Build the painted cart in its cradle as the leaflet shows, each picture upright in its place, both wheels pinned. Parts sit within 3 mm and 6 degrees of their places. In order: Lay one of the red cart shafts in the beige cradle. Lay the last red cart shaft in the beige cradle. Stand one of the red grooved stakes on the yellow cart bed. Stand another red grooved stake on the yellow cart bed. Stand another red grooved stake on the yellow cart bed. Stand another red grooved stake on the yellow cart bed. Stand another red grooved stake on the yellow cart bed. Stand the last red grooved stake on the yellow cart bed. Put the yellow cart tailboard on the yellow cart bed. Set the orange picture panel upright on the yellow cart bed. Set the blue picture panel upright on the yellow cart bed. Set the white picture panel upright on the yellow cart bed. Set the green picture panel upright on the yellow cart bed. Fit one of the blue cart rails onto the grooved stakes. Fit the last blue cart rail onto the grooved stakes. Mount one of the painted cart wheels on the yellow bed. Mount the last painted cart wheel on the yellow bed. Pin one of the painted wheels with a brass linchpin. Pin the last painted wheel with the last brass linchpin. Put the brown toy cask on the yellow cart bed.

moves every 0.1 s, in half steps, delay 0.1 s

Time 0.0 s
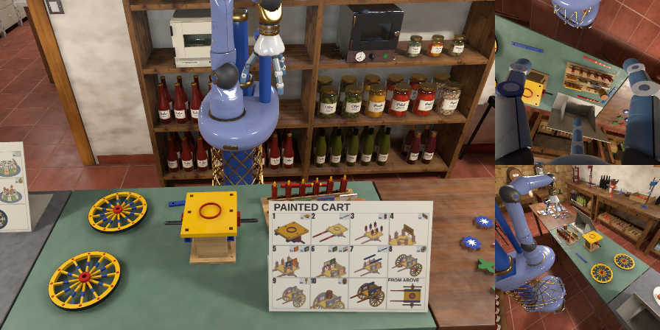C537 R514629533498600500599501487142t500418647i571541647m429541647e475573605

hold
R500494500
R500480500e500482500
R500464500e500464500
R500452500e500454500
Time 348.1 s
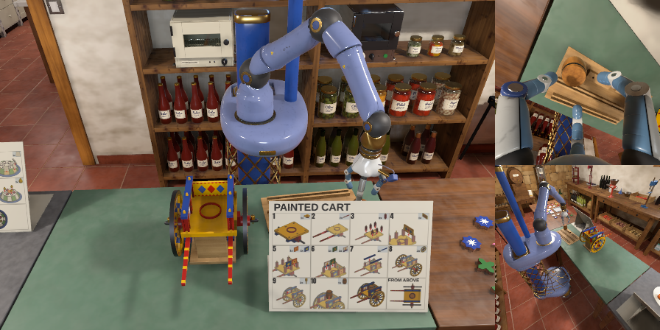C537 R587705481500600501401500489070t500457647i537521647m463521646e556590533

hold
hold
hold
R497518499
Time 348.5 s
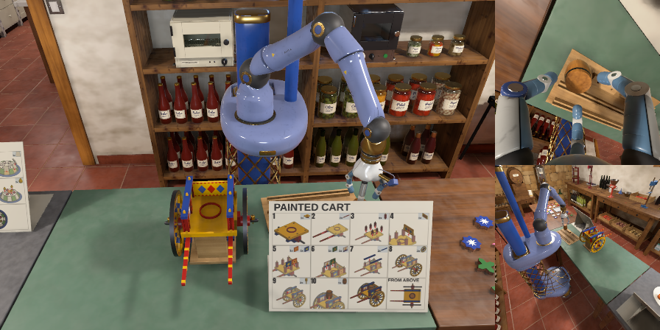C537 R587707481501600501401501489070t500457647i537521647m463521646e556590533

R497534499
R500534500
R500524500499498498500
R500520500
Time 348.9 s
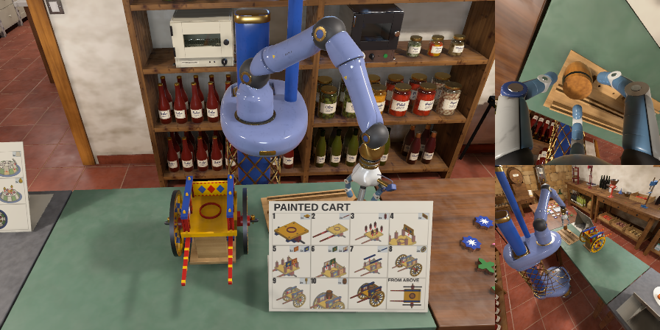C537 R587713481501600501401501489070t500457647i537521647m463521646e557594531

R499516498
R499508498
hold
hold
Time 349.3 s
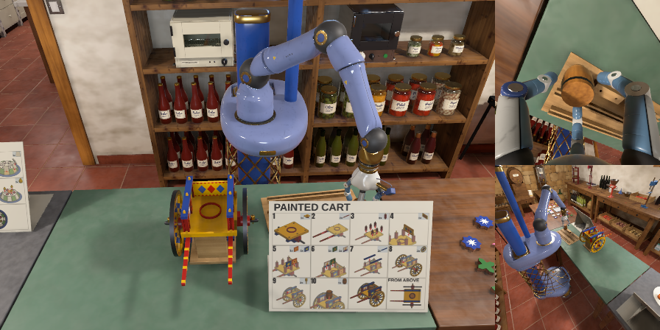C537 R587716481502600500401502488070t500457647i537521647m463521646e558595530

hold
R500500500t500503500i497499500m502499500
Rt500505500i495497500m504498500
Rt500505500
Rt500505500i495497500m504498500
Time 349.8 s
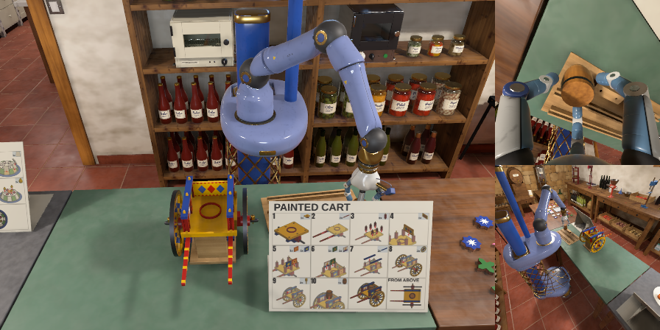C537 R587716481502600500401502488062t500461647i533519647m465520646e558595530

Rt500505500i495497500m504498500
Rt500505500i495497500m504498500
Rt500505500i495497500m504498500
Rt500505500i495497500m504498500
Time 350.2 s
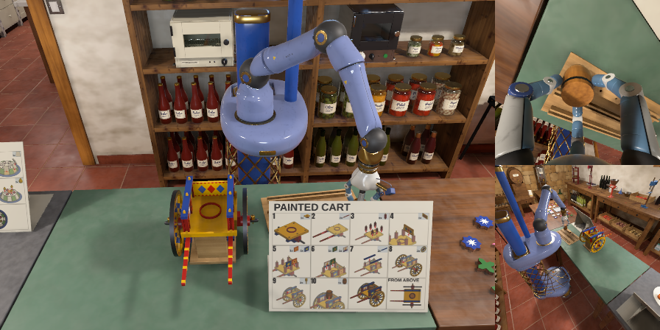C537 R587716481502600500401502488051t500467647i528516647m470517646e558595530

Rt500501500i500500499m504498501
Rt500503499i496497498m503498499
Rt500509497i488493496m510494497
R499498498t500516495i481489493m517490493
R499496498t500517494i479488491m519489492
R500486500
R501474502
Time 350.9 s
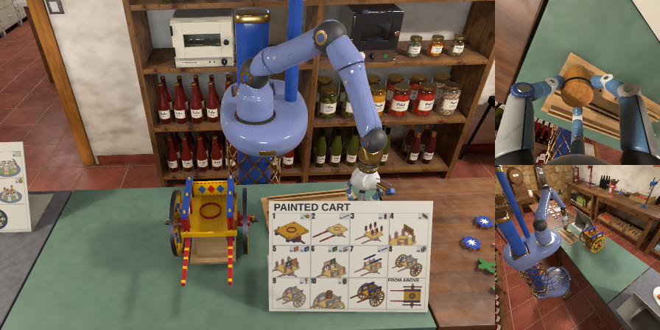C537 R587715481502600500401502488047t500469646i527516646m472517646e557594530

R501464502
R500462500
R500474500
hold
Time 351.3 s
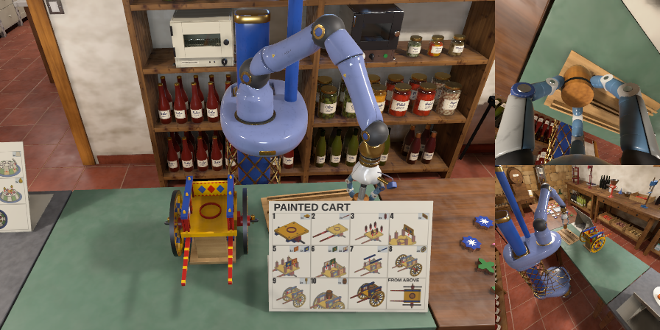C537 R587708481502600500401502488047t500469646i527516646m472517646e556590532

hold
hold
R478480495
R457460487500496500500
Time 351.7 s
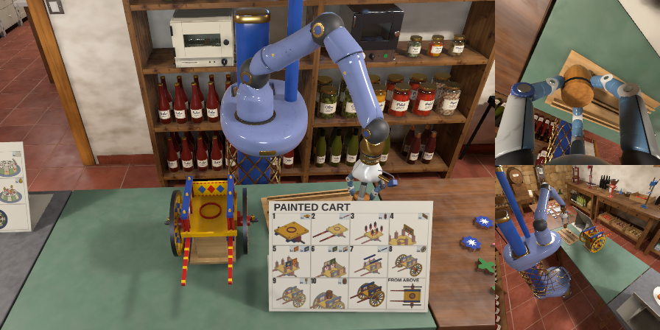C537 R585707481501600500401501488047t500469646i527516646m472517646e555589533

R440442483500494500500
R432432481500492500500
R423426482501492502500
R416424482501492502500
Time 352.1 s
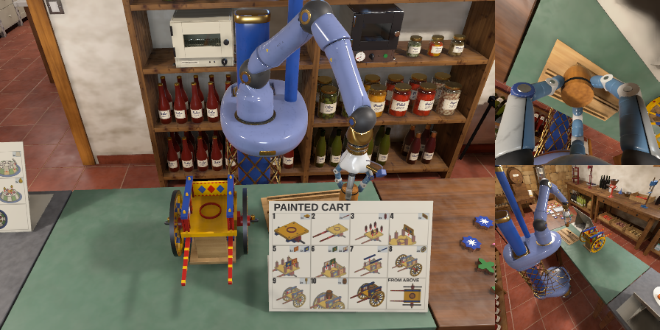C537 R571693477502600500402502483047t500469646i527516646m472517646e544579535

R415426480501492502500
R416428482501492502500
R416430482501492502500
R415430485500490500500
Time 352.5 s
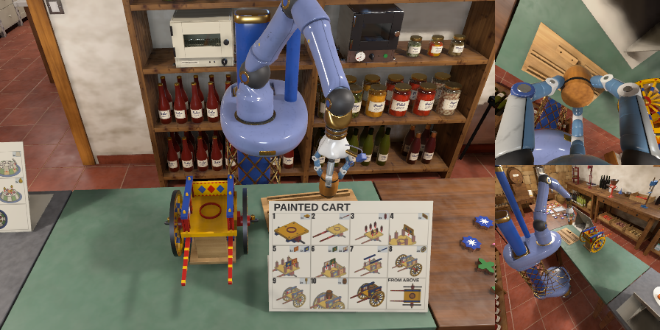C537 R551676474502600500403502476047t500469646i527516646m472517646e531570539

R413432482501490502500
R413434479501492502500
R411440475501492502500
R407446476501490502500
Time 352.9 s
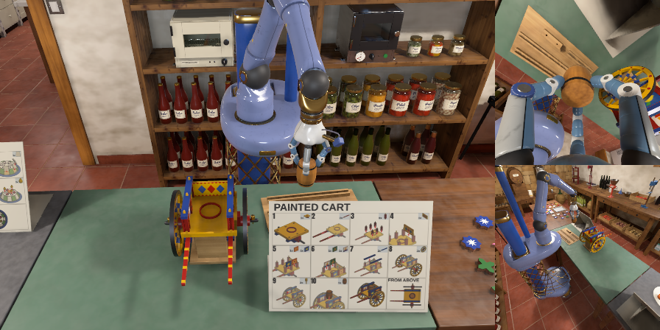C537 R534664471502600500405502470047t500469646i527516646m472517646e521565543

R403456478500490500500
R403464478500490500500
R401472477501490502500
R397478475501488502500
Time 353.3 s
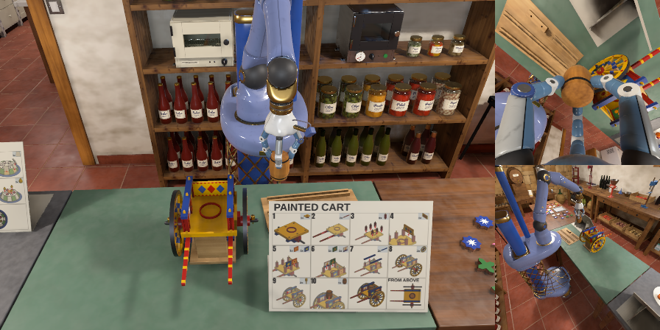C537 R510655466502600501408502462047t500469646i527516646m472517646e514564542

R390486472500488500500
R388492471500490500500
R390502472499490503500i481489492m520489491
R393512473499490503500
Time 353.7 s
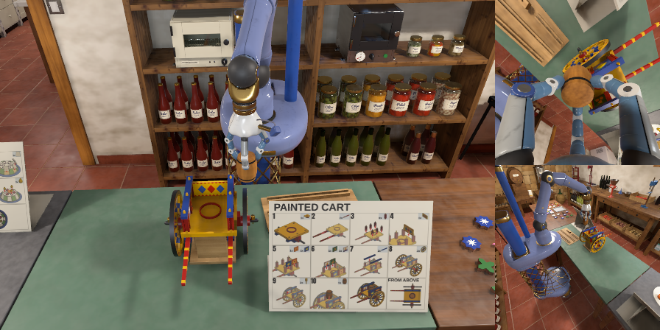C537 R490654461502600501411502455047t500469646i527516646m472517646e508566536

R397528475498490501500
R406546479498490501500
R431568484498492501500
R458584489
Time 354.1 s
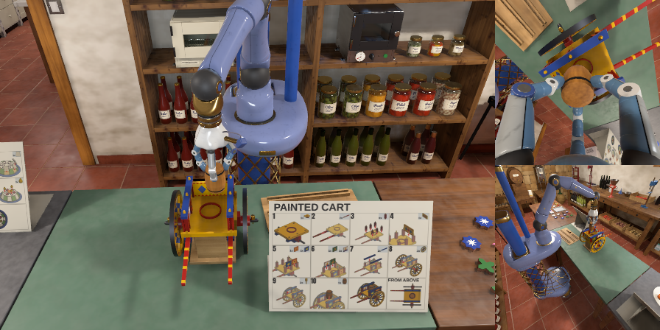C537 R470664457502600501414502449047t500469646i527515646m472517646e501572526

R481580493
R495564496
R499534498
hold
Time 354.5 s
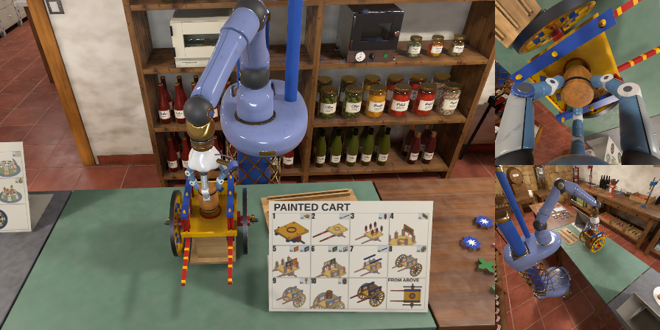C537 R467677456501600501414502449047t500469646i527515646m472517646e499576521

R501500502
hold
hold
R502500499499500498500
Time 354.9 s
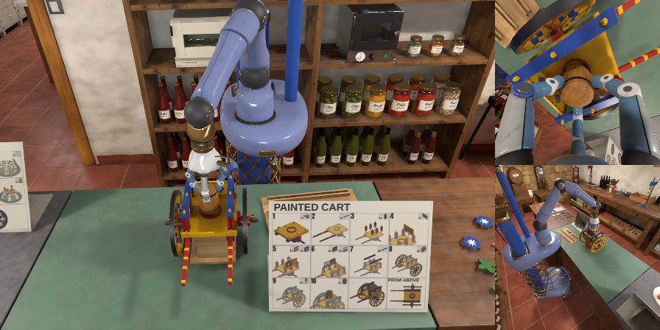C537 R467677456501600500414501449047t500469646i527515646m472517646e499576521

R503502501
R501506502499500498500
R501508502
R501506502
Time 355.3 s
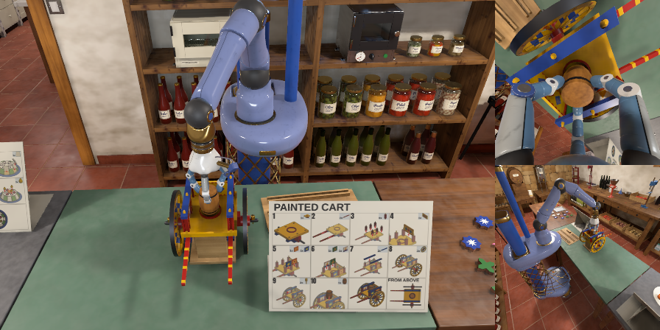C537 R468679456502600500414502449047t500469646i527515646m472517646e499576521

R501504502
hold
R500502500i480490492m519488492
hold
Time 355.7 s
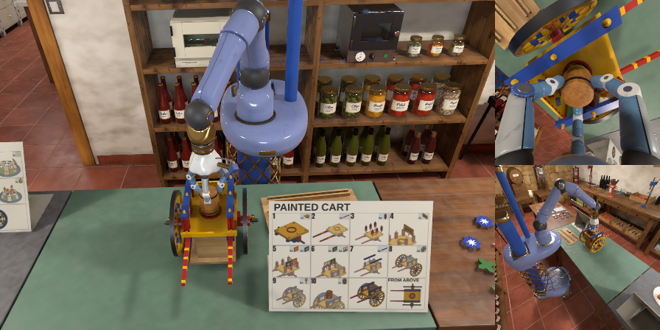C537 R468680456502600500414502449047t500469646i527515646m472517646e499577520

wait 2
R500500500
R499502498
R499502498502500499500
R500502500
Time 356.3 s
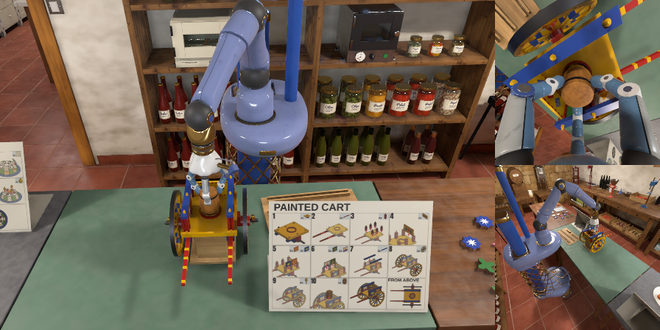C537 R468680456503600500414502449047t500469646i527516646m472516646e499577520

R501502502
R501502502
R500502500
hold
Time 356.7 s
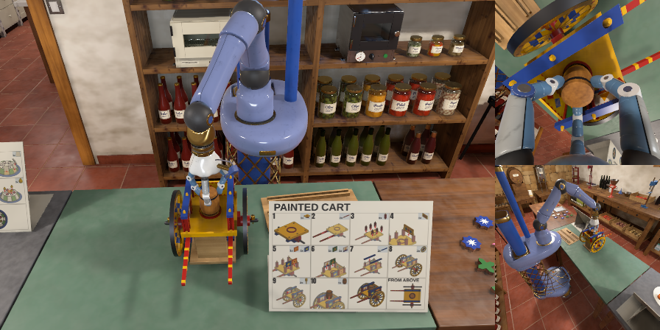C537 R468681456503600500414503449047t500469646i527516646m472516646e499577520

hold
Rt500511496i485492495m515491494
Rt500504499i495497499m505497499
Rt500499500i501500500m499500500
Rt500499500i501501500m499501500
Rt500499500i501501500m499501500
Rt500498500i502501500m498501500
Rt500494500i506503500m495503500
Rt500493500i506504500m495503500
Rt500495500m497502500
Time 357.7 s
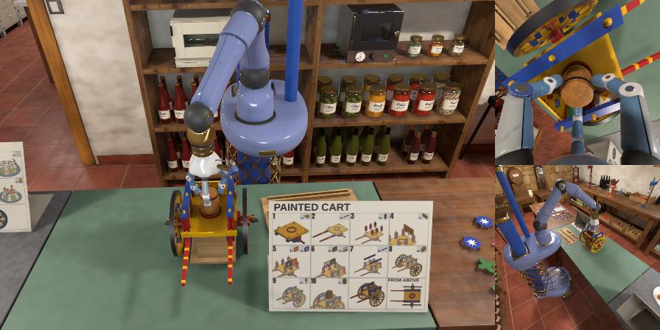C537 R468681456503600500414503449058t500463647i531518647m467519646e499577520

Ri502501500
R500496500
R499474503
R500450504
